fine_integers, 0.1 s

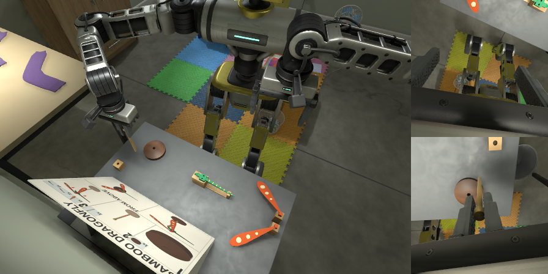R 409 -291 946, 1 0 -100, 0 -100 0, 13. L 313 137 1092, 0 0 -100, 0 -100 0, 110. Base. Camera 726 102 1526, -54 -21 -82, -34 94 -1
40925,-29101,94610,31390,8,88,1320,31274,13689,109180,-31414,3,22,11000,0,0,0

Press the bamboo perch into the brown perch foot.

38894,-27518,94510,31421,22,31,2,31269,13684,109184,-31413,2,14,11000,-12,0,0
